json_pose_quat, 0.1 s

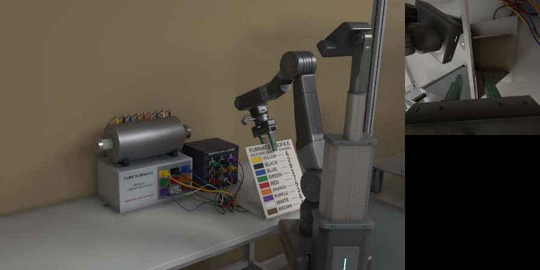R 411 125 242, -40 -28 -87, 72 49 -49, 40. Base. Camera -1397 473 781, 97 -3 -25, -3 -100 1
{"arm": {"position": [0.411, 0.125, 0.242], "rotation": [0.118, -0.454, -0.855, 0.223], "gripper": 0.040}, "base": [0.000, 0.000, 0.000]}

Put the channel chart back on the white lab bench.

{"arm": {"position": [0.412, 0.125, 0.244], "rotation": [0.116, -0.454, -0.855, 0.220]}}
